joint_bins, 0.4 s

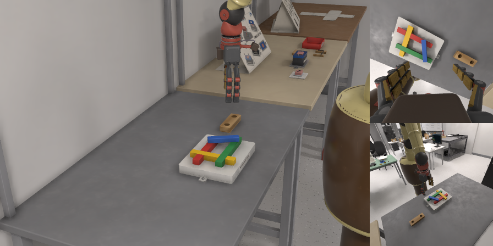R joints 15 19 31 97 2 32 -45, 555 -131 217, 1 1 -100, 48 -88 0, 118. Torso joints 419. Base. Camera 36 1302 811, 39 -82 -42, -91 -42 -3

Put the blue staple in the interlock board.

135 123 124 128 127 138 121 255 128 128 128 128
